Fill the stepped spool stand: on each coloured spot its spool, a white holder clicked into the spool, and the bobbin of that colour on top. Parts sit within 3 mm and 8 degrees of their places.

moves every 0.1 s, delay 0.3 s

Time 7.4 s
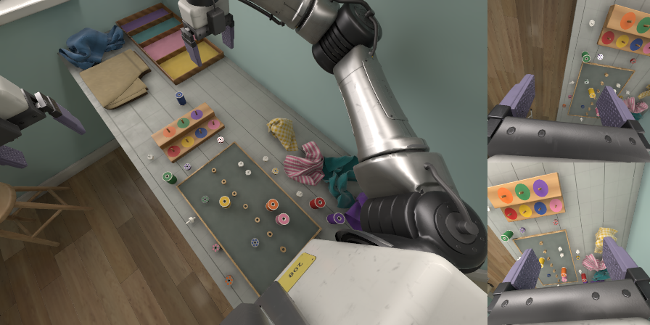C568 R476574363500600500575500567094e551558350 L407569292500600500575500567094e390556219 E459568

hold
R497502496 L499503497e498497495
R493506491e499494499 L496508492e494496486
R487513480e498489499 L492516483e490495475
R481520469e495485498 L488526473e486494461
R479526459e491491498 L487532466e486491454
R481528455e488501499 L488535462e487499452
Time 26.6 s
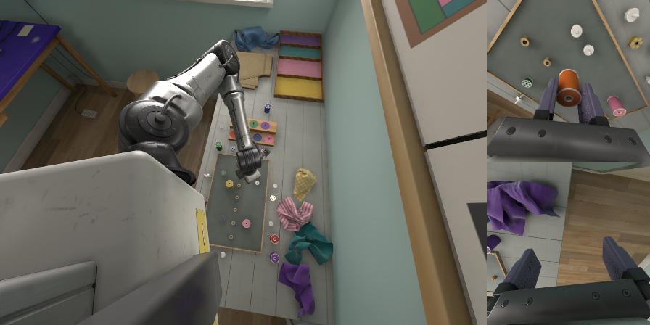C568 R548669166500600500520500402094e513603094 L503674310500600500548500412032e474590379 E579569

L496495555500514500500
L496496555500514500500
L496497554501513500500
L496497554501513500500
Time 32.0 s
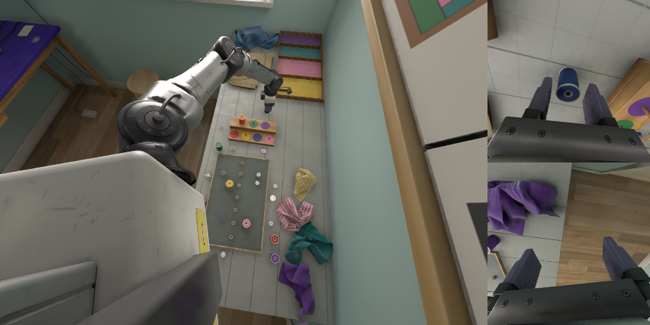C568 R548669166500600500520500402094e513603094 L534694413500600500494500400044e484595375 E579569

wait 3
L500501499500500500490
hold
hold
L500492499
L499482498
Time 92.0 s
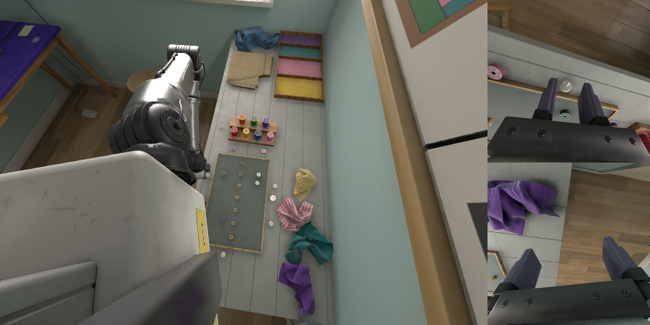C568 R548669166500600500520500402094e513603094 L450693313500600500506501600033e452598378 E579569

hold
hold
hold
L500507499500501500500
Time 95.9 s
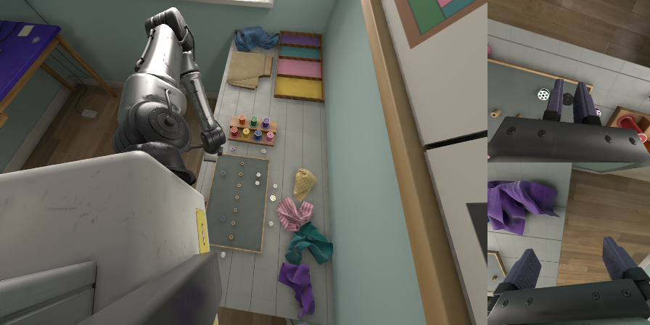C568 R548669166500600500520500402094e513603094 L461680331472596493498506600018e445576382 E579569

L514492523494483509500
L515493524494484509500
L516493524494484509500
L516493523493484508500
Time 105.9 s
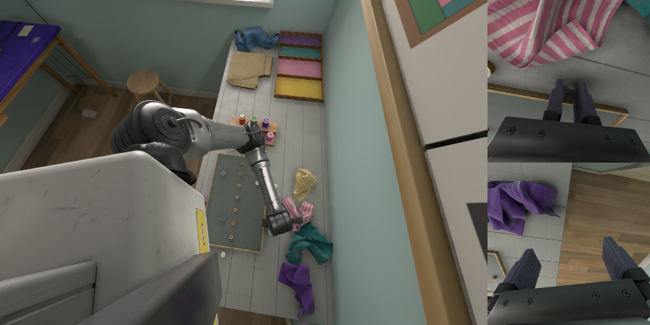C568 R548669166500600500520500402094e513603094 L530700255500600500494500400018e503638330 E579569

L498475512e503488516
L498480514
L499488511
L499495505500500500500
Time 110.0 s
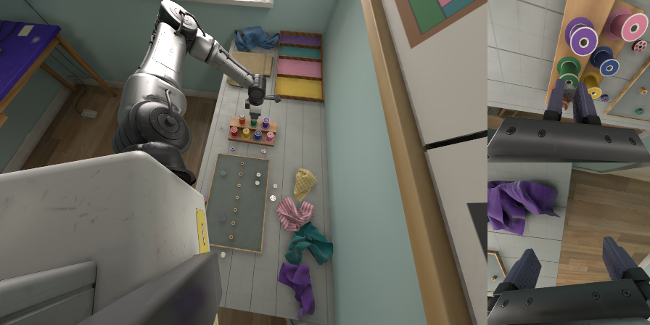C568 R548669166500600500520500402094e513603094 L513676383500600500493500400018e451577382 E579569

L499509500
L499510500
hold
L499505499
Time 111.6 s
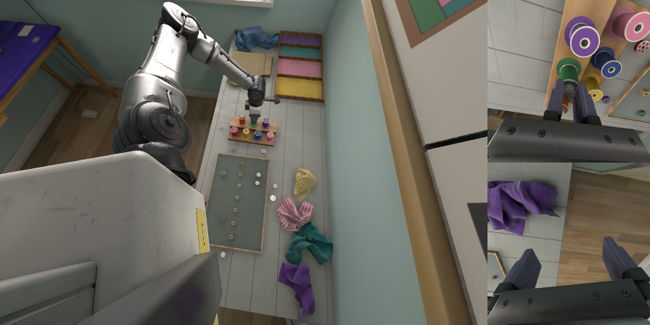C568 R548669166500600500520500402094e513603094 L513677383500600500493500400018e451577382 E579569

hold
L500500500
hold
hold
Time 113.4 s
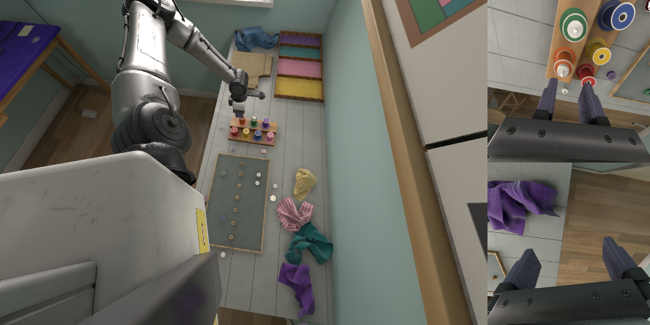C568 R548669166500600500520500402094e513603094 L490670383500600500493500400034e436561380 E579569

L471535500
L482536500
L491529499
L497518500
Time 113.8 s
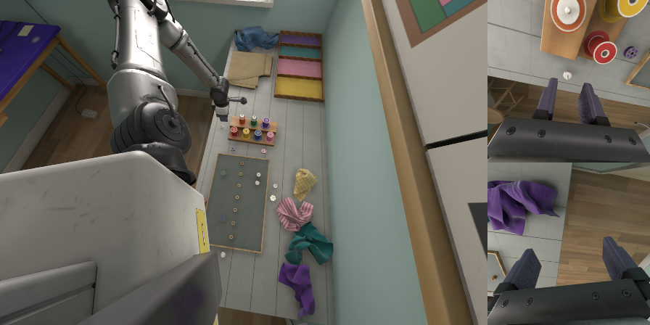C568 R548669166500600500520500402094e513603094 L472681383500600500493500400034e437562381 E579569

L499508500
hold
hold
hold
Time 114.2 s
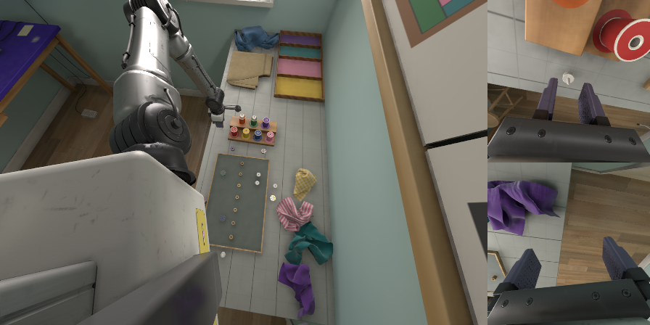C568 R548669166500600500520500402094e513603094 L468691383500600500493500400034e440568382 E579569

L501506501
L501513501
L500516500
L500515500500500500477
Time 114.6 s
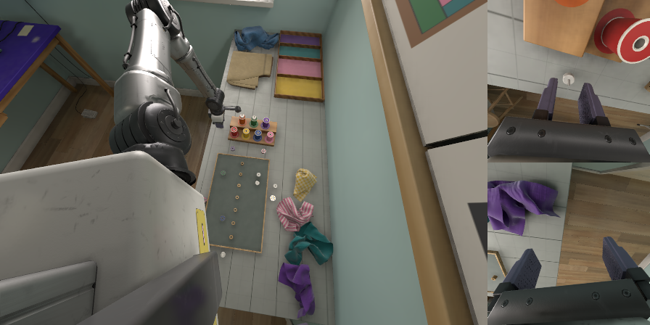C568 R548669166500600500520500402094e513603094 L468693383500600500493500400034e440569382 E579569

L500512500
L500508500
L499504500
hold
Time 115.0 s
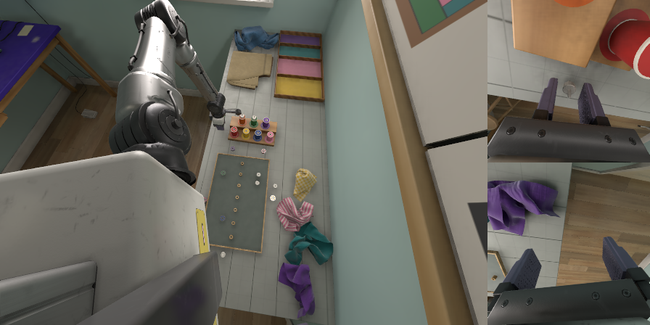C568 R548669166500600500520500402094e513603094 L469699383500600500493500400029e443575382 E579569

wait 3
L500500500500500500490
hold
hold
L500494500
L501486500
L504475500
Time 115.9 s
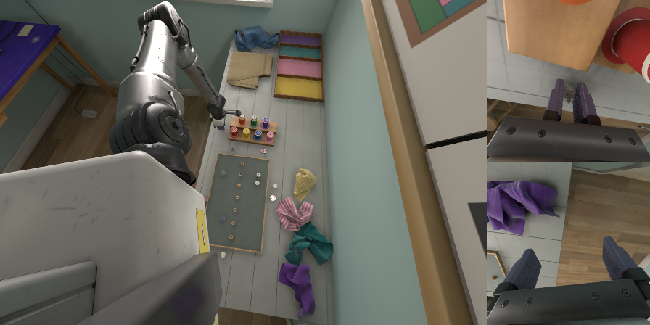C568 R548669166500600500520500402094e513603094 L468699383500600500493500400018e444575382 E579569

L508470498
L509475497
L508486497
L505494498
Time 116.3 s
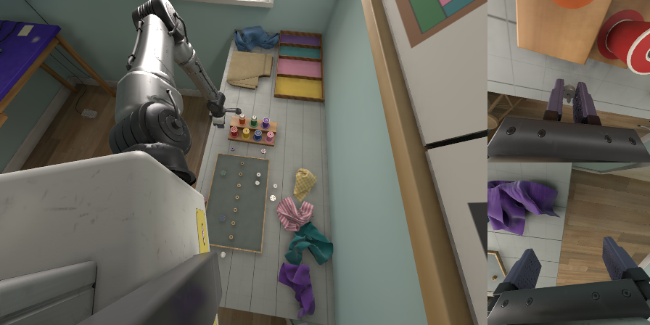C568 R548669166500600500520500402094e513603094 L470690383500600500494500400017e440568382 E579569

L502498499
hold
hold
L502493499
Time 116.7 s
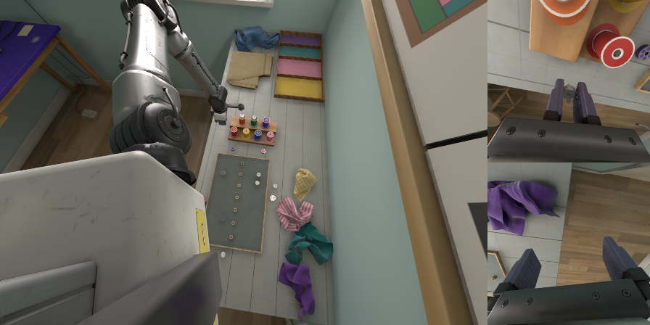C568 R548669166500600500520500402094e513603094 L472686382500600500493500400017e439565381 E579569

L506486498
L519480495
L532477491
L543480487
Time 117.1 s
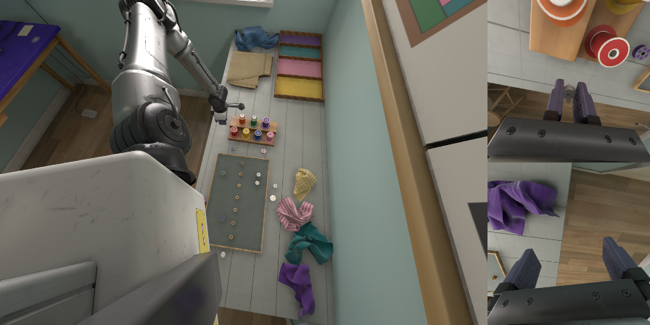C568 R548669166500600500520500402094e513603094 L473683382500600500494500400017e438564381 E579569

L548486485
L551492484
L551495485
L550498485
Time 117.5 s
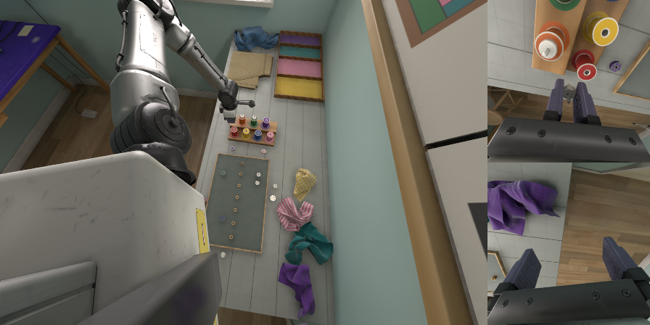C568 R548669166500600500520500402094e513603094 L490675377500600500493500400017e440565381 E579569

L550500485
L551503484e534527500
L551505484
L548508486
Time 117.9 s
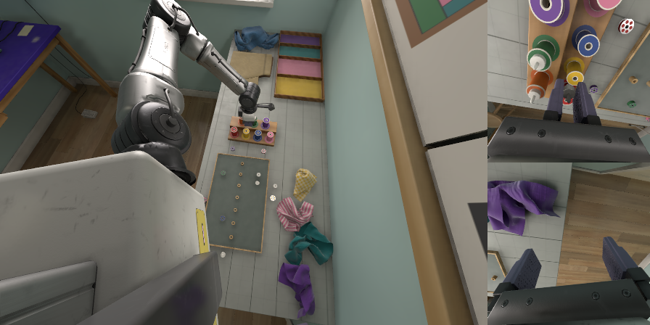C568 R548669166500600500520500402094e513603094 L511674370500600500493500400017e449576383 E579569

L540511488
L527511491
L515509495
L505506499
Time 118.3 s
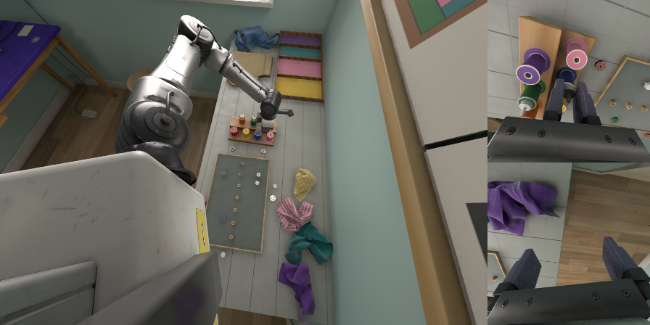C568 R548669166500600500520500402094e513603094 L531678364500600500494500400017e464587381 E579569

hold
hold
hold
L499504500
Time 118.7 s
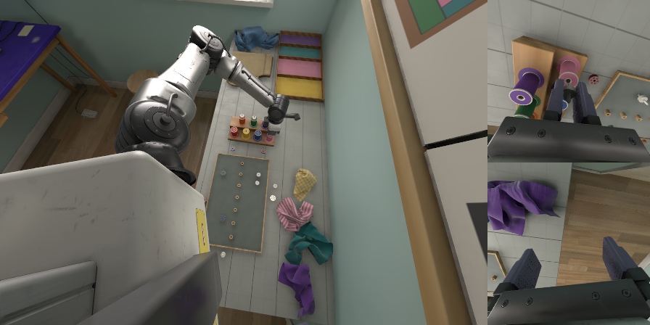C568 R548669166500600500520500402094e513603094 L535680363500600500494500400017e468590380 E579569

L499508500
L499509500
L500509500
L500509500
L500510500
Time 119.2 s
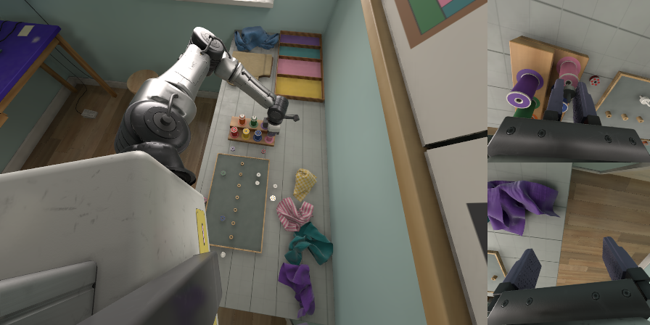C568 R548669166500600500520500402094e513603094 L534683363500600500493500400017e469591380 E579569

L500509500
L499509500
L499507500
L499505500
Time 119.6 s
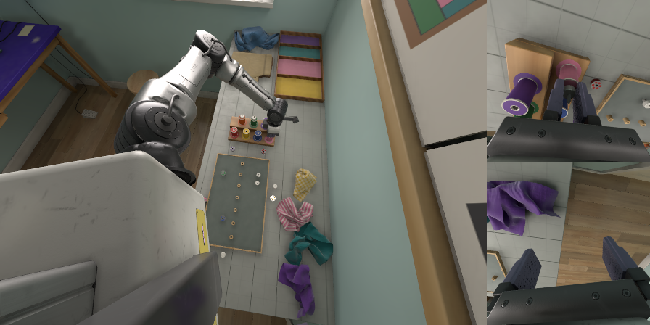C568 R548669166500600500520500402094e513603094 L535686363500600500493500400018e469592379 E579569

L499499500
L499493500
L499492500
L500495500
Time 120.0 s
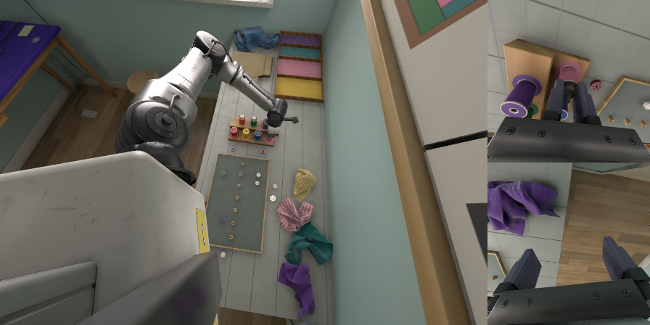C568 R548669166500600500520500402094e513603094 L534686363500600500493500400018e469593379 E579569

hold
hold
hold
L500504500
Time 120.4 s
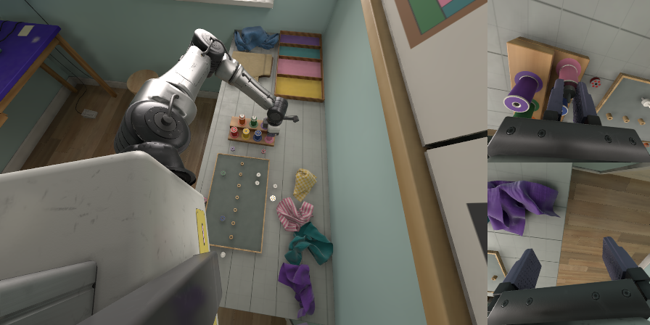C568 R548669166500600500520500402094e513603094 L534684363500600500494500400018e469591379 E579569

L500507500500500500516
L500506500
hold
hold
hold
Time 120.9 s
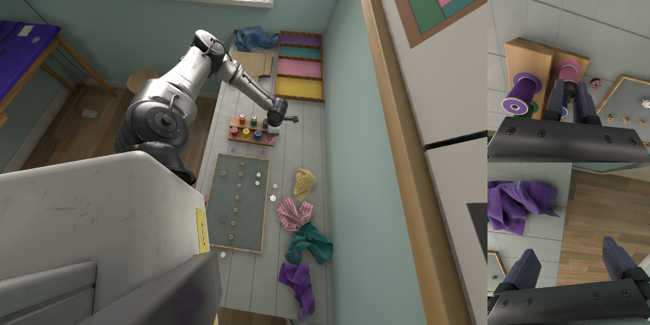C568 R548669166500600500520500402094e513603094 L534685363500600500493500400018e469592379 E579569

hold
hold
hold
L500492500
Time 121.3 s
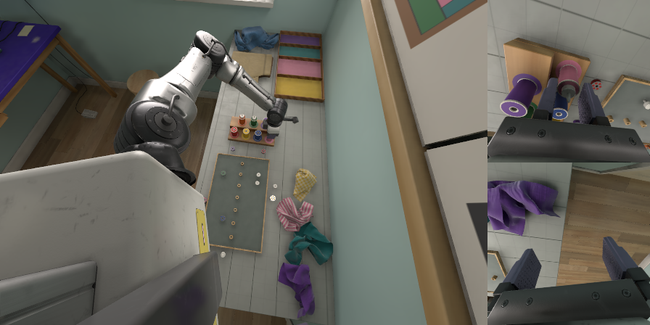C568 R548669166500600500520500402094e513603094 L534686363500600500494500400034e469592379 E579569

L499483499500499500500
L497478493500495500500
L495479484500491500500
L492486472500486500500
L489493464500483500500
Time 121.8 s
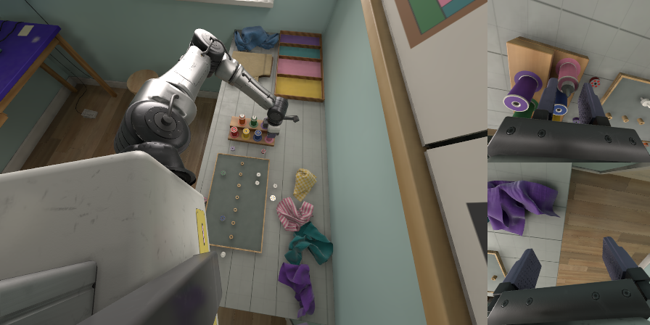C568 R548669166500600500520500402094e513603094 L534681363500600500495500400034e467590380 E579569

L487499460500481500500
L487501460500481500500
L487503460499480500500e506508497
L488504461499480500500
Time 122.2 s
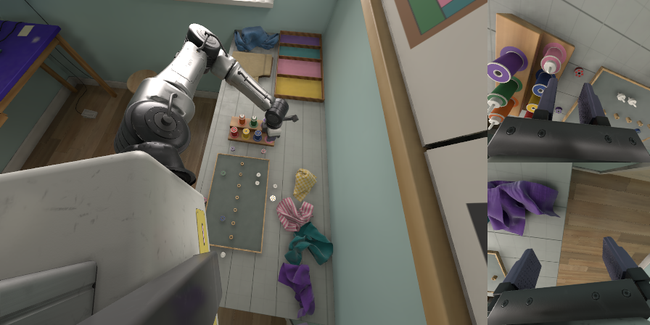C568 R548669166500600500520500402094e513603094 L530676350500600500516500401034e466590380 E579569

L488506461500481500500
L487508460500481501500
L488511461500481500500
L489515464500481500500
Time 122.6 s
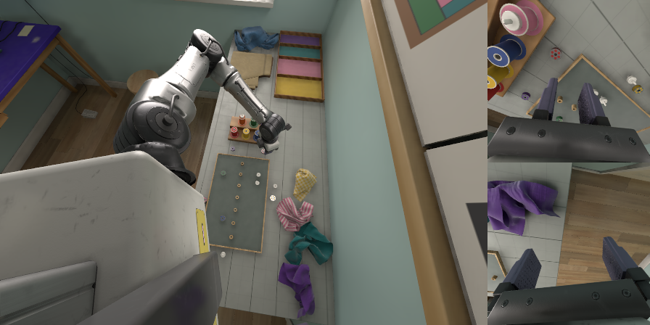C568 R548669166500600500520500402094e513603094 L525677334501600500544500410034e468594379 E579569

L490519468499481500500
L491522474499483500500
L495519485500488500500
L498514494500493500500
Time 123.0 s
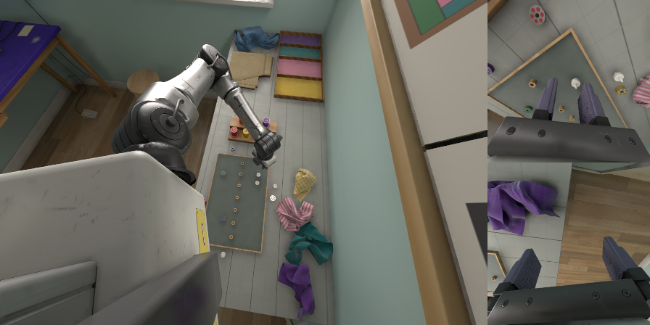C568 R548669166500600500520500402094e513603094 L520683318500600500567500425034e472605374 E579569

L500507499500496500500
hold
hold
hold
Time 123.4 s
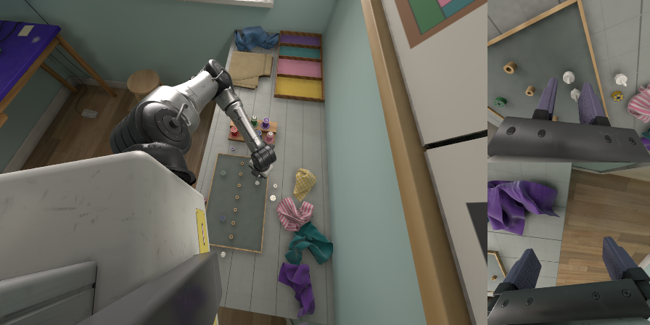C568 R548669166500600500520500402094e513603094 L518690312500600500578500437034e473610371 E579569

L500506500
L500513500
L500516500e504505497
L500515500500500500477
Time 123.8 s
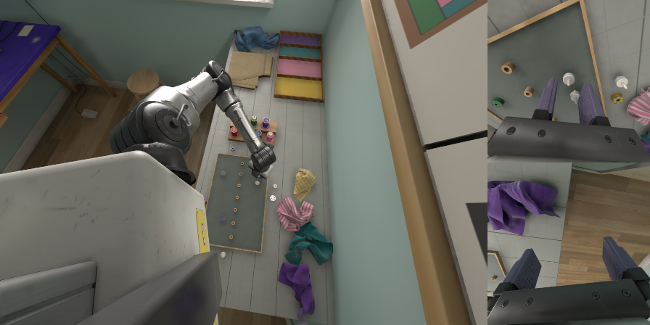C568 R548669166500600500520500402094e513603094 L518691312500600500578500438034e473611371 E579569

L501511501
L499508500
hold
hold
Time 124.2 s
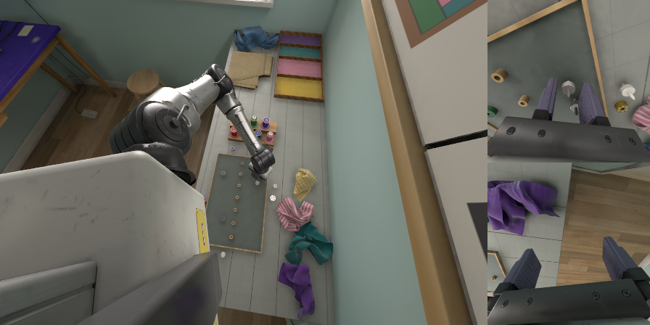C568 R548669166500600500520500402094e513603094 L518697312500600500578500438024e474613370 E579569

hold
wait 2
L501494500500500500490
L501486501500501500500
L501476505500505500500
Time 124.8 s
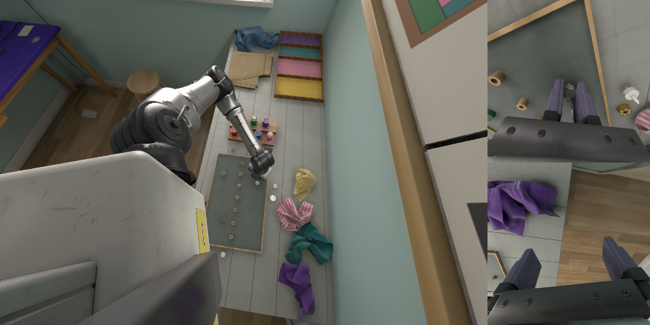C568 R548669166500600500520500402094e513603094 L518698312500600500578500438018e474613369 E579569

L501472510500509500500
L502477511500509500500
L502486509500506500500
L501494505500503500500
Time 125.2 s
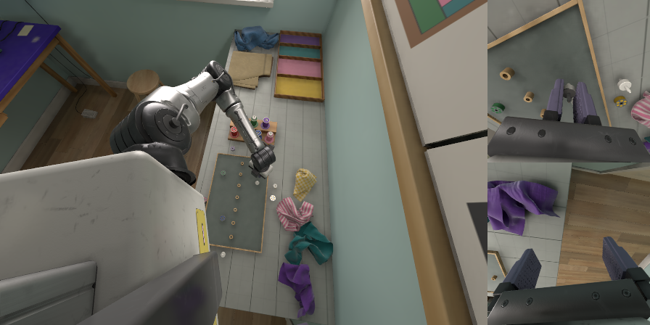C568 R548669166500600500520500402094e513603094 L518688315500600500573500431018e473608372 E579569

hold
hold
L500500500
hold
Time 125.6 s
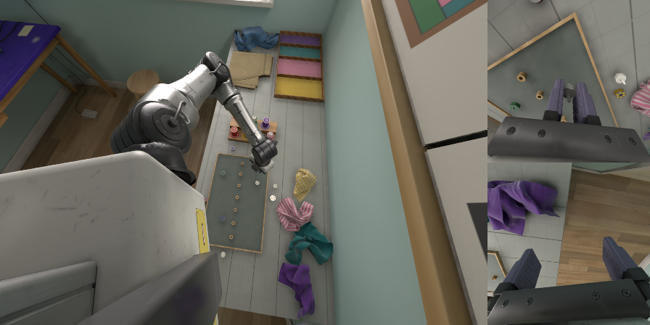C568 R548669166500600500520500402094e513603094 L519685317500600500570500428017e472605374 E579569

hold
L500495504500503500500
L501489510500506500500
L504484524500510500500
L506483537500514500500
L507484546500516500500
L507486548500517500500
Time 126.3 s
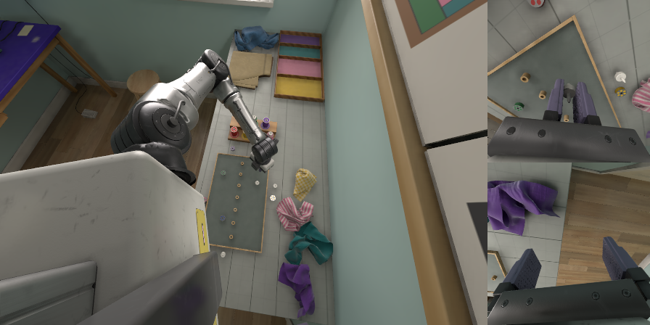C568 R548669166500600500520500402094e513603094 L519681321500600500563500423017e470600376 E579569

L508488549500518500500
L509489549500518500500
L508491550501518500500
L508493550501518500500
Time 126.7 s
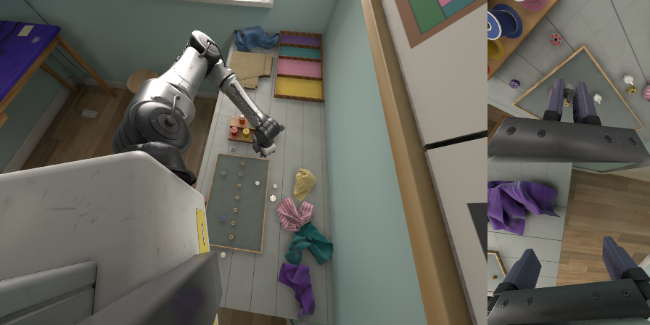C568 R548669166500600500520500402094e513603094 L522676338500600500546499411017e463589381 E579569

L508494550500518500500
L508496550500518500500
L507499547501517500500
L506502541501515500500
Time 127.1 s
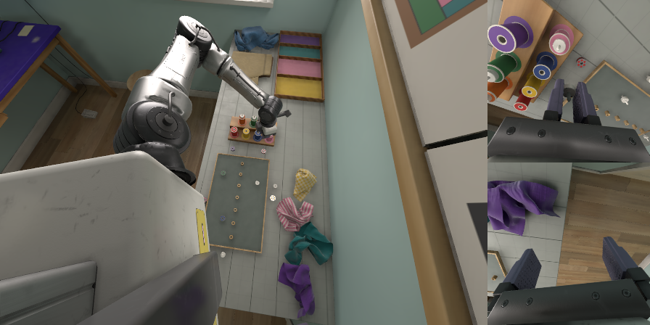C568 R548669166500600500520500402094e513603094 L526672360500600500521500402017e459583382 E579569

L505505528500511500500
L503507515500507500500e507499500
L501505505e504499500
L500501502
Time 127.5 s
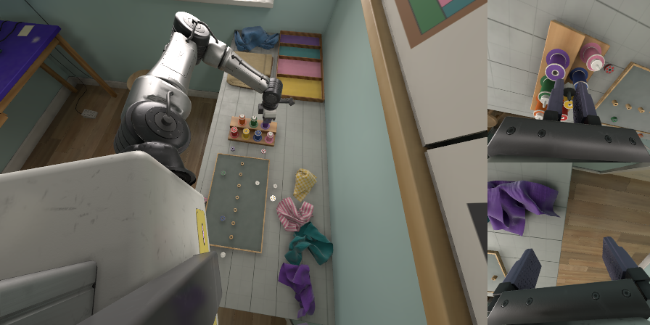C568 R548669166500600500520500402094e513603094 L529672378500600500498500400017e460583382 E579569

hold
hold
L501504499
L501508499
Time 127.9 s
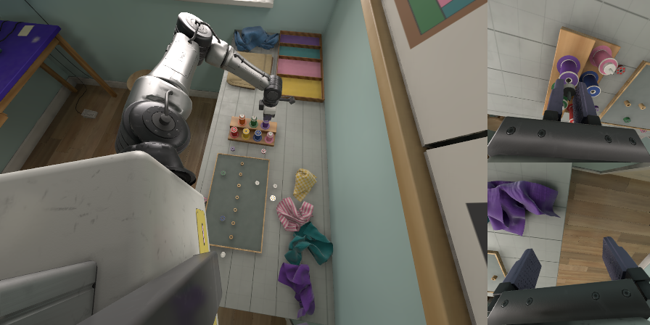C568 R548669166500600500520500402094e513603094 L529674381500600500494500400017e461583382 E579569

L501510499
L500509500
L500509500
L500510500
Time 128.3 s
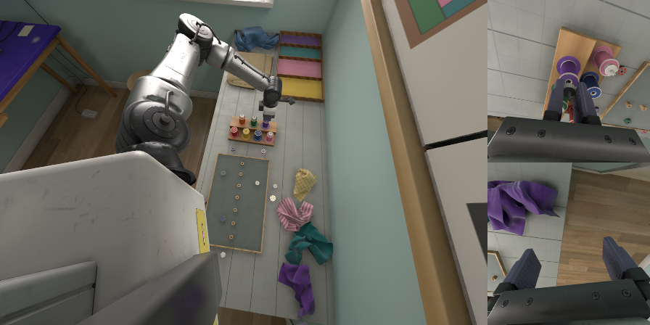C568 R548669166500600500520500402094e513603094 L529676381500600500494500400017e462584382 E579569

L499511500
L499510500
L499508499
L499507499
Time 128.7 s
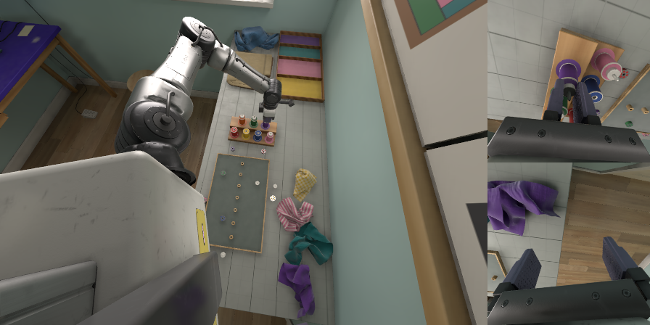C568 R548669166500600500520500402094e513603094 L529679381500600500494500400017e463585381 E579569

L499501499
L499495499
L499493499
L500495500
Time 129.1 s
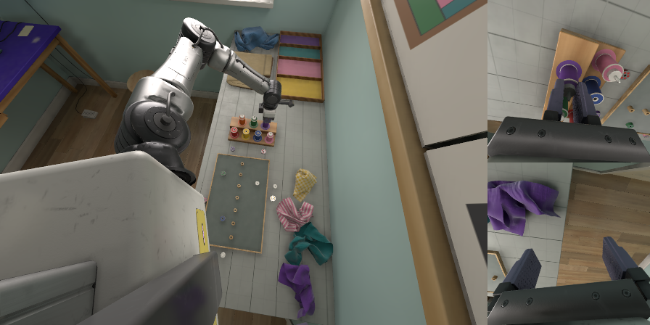C568 R550670167500600500521500402094e516603095 L530679381500600500495500400017e463586381 E579569

hold
hold
hold
L500504500
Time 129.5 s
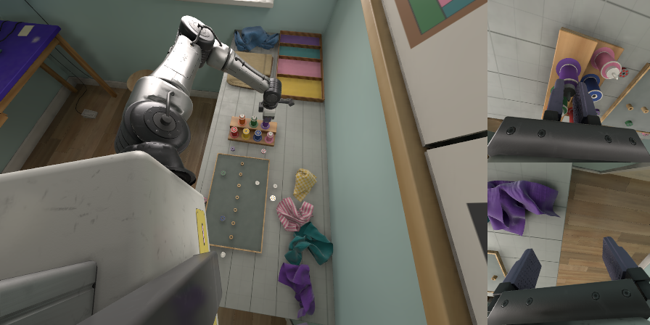C568 R548669166500600500520500402094e513603094 L529677381500600500494500400017e462584382 E579569

L500507500500500500516
L500506500
hold
hold
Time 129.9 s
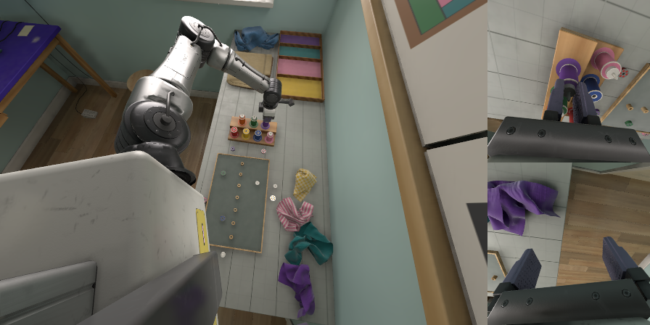C568 R548669166500600500520500402094e513603094 L529679381500600500494500400017e462585381 E579569

hold
hold
L500500500
hold
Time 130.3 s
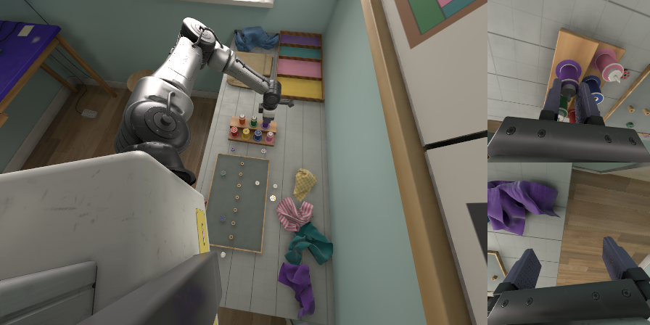C568 R548669166500600500520500402094e513603094 L529679381500600500494500400032e463586381 E579569

hold
L500492500
L500484499
L499479493
L497480484
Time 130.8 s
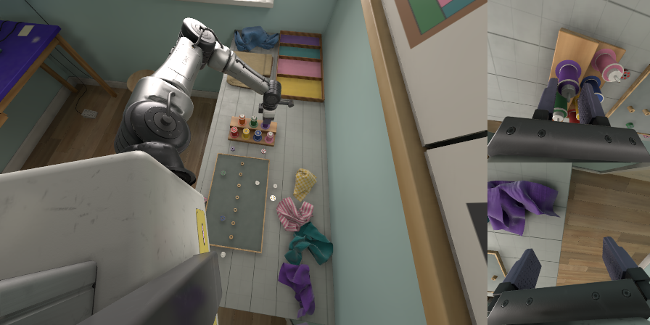C568 R548669166500600500520500402094e513603094 L529678380500600500494500400033e462585381 E579569

L495487468
L492494454
L491499446
L491502446
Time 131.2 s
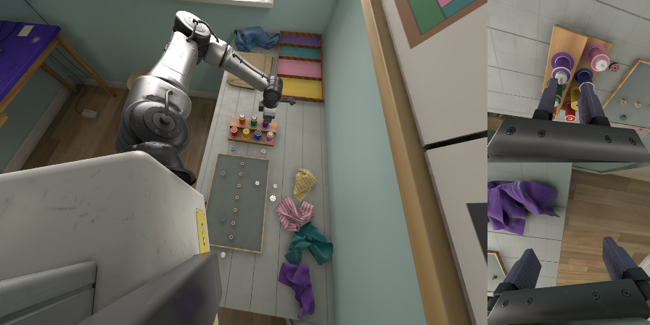C568 R548669166500600500520500402094e513603094 L528670371500600500494500400033e459581382 E579569

L491504446
L491505445
L491506445e516515496
L492508446
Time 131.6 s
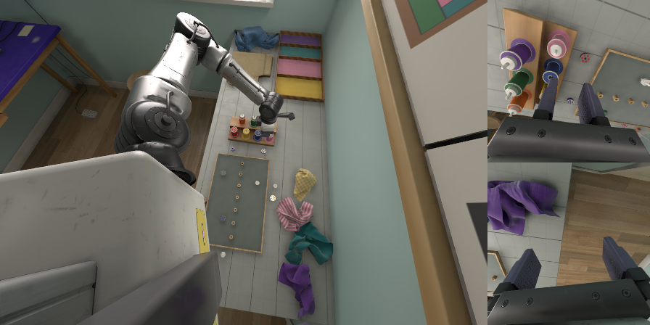C568 R548669166500600500520500402094e513603094 L524671351500600501494501400033e460584382 E579569

L492510447
L490513447
L491515448
L492519450
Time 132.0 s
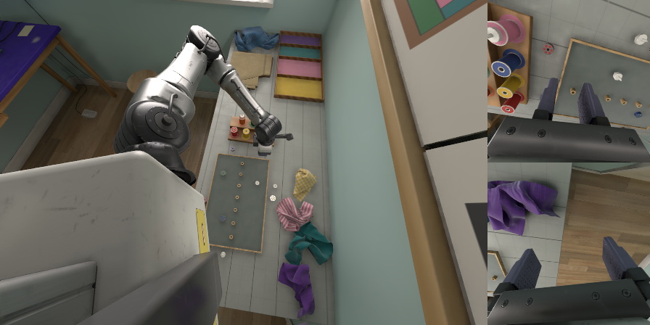C568 R550670166500600500521500402094e516603095 L521674328500600500495500400033e468593379 E579569

L493525456
L494528465
L497524479e511520487
L498517491
